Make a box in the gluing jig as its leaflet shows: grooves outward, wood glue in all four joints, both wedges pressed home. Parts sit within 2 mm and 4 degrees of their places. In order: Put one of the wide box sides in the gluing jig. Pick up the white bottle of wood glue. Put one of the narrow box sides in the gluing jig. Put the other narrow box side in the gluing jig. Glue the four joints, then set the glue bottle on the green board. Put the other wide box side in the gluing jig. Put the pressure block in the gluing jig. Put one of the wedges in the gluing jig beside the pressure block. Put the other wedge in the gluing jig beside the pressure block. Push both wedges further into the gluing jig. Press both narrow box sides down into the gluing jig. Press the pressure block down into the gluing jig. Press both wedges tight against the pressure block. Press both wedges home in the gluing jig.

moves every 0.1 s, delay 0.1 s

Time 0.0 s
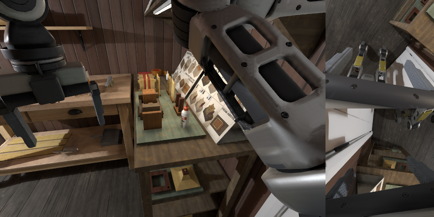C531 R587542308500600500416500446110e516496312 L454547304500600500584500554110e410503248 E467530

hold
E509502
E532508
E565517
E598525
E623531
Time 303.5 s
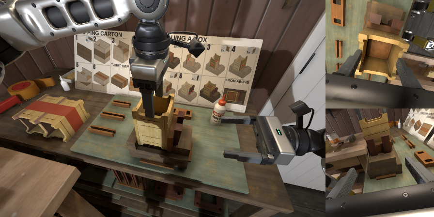C542 R541575306404518523523499597103e600592228 L496559317500600500477500403073e425518314 E514542

R492499509500500500460 L499518501
R485498512500500500470 L499514501
R479497515 L500511501
R474496517 L500510501
R473496517
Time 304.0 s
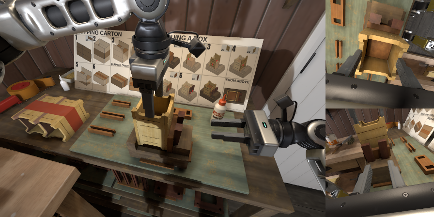C542 R534574311404518523523500597034e598592233 L496559317500600500477500403073e425517313 E514542

R474498515
R475499513
R477500510
R480500508
R483500506
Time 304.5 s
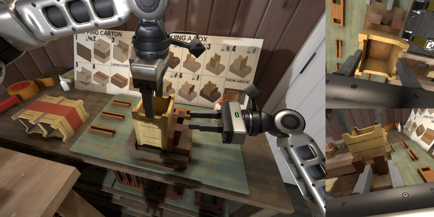C542 R519573318404518523523500597034e591593242 L496559317500600500477500403073e425517313 E514542

R486501504
R490501503
R493501503
hold
R499501501
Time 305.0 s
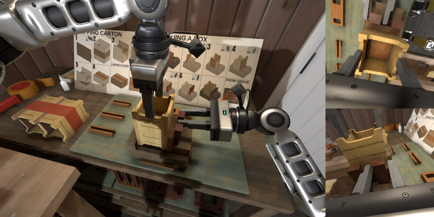C542 R513573319404518523523500597034e587594246 L496559317500600500477500403073e425517313 E514542

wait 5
R500501500
hold
hold
hold
R501501501500500500466 L499511501
L499512501
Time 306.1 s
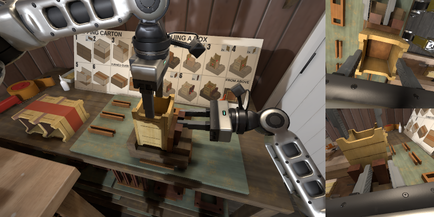C542 R513573319404518523523500597034e587594245 L496559317500600500477500403073e425517313 E514542

L500514501
L500515501
hold
L499516501
R500499502
R500498502
R500496502
R500493501
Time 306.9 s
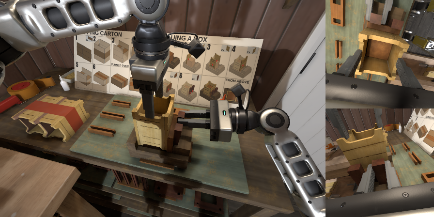C542 R513573319404518523523500597023e587594246 L496559317500600500477500403073e425518313 E514542

R500491501
R500493501
R499497502
R499498502
hold
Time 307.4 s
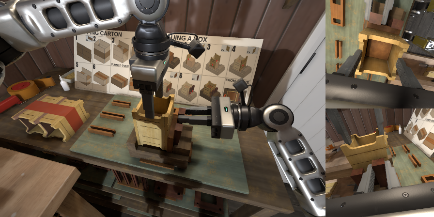C542 R513569319404518523523499597023e588593247 L496559317500600500477500403073e425518313 E514542

hold
hold
R499500501499500501514
R500500501499500501511 L499515500
R505501500500500500500
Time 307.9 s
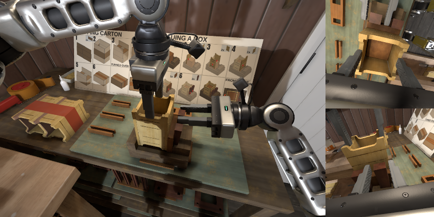C542 R513569319404518523523500597037e588593247 L496559317500600500477500403073e425518313 E514542

R510502499
R513502497
R512503495
R507505490
R502506486
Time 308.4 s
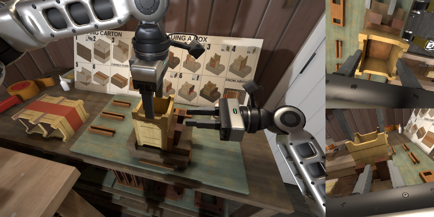C542 R518569317404518523524500597034e591593244 L496559317500600500477500403073e425518313 E514542

R498505483
R495506483e498505483
R492506485
R491504488
R490503495
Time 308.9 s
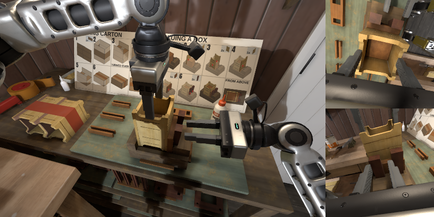C542 R516572308404518523524500597034e591596236 L496560317500600500477500403073e425518313 E514542

R488502501
R488501504
R490501504
R494501503
hold
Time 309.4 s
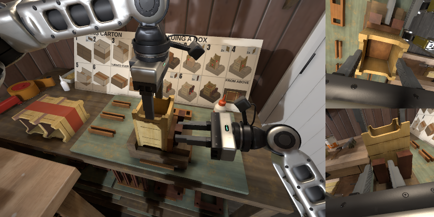C542 R510573307404518523523500597034e589597236 L496560317500600500477500403073e425518313 E514542

hold
hold
R500500501500500500466
L500515500
L499516500
hold
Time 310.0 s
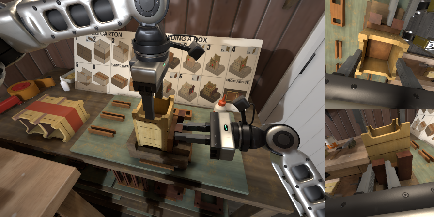C542 R510573308404518523523500597023e588597237 L496560317500600500477500403073e425518313 E514542

L499517500
hold
R500499501
R500498501
R500495501
R500493501
R500490501
R500490501
R499495501
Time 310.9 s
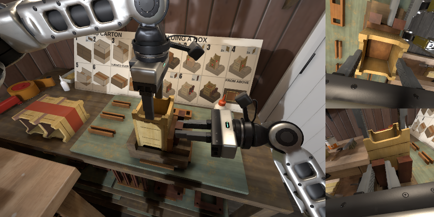C542 R510570307404518523523500597023e589596238 L496560317500600500477500403073e425518313 E514542

R499497501
hold
R499500502
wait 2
L500518500
L500520500
L500522500
L499523500
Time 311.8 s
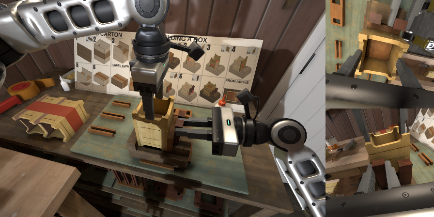C542 R510569307404518523523500597023e589596239 L496560317500600500477500403073e425518313 E514542

L499525500
L499526500
L500526500
hold
hold
L499527500
L499529500
L499530500
R500501502 L500501503
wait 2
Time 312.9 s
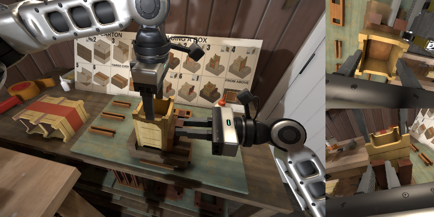C542 R510568307404518523523500597023e589596239 L496560317499600500477499403073e426518313 E514542

hold
hold
L499501499
hold
L499502499499500500500
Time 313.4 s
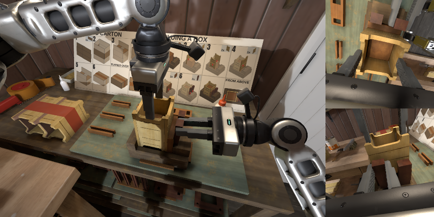C542 R510568307404518523523500597023e589595239 L496560317500600500477500403073e425519313 E514542

L500503499497500500500
L500505500496500501500
L500508500496500501500
L500511500496500501500
R499501501500500500500 L500514501495500501500
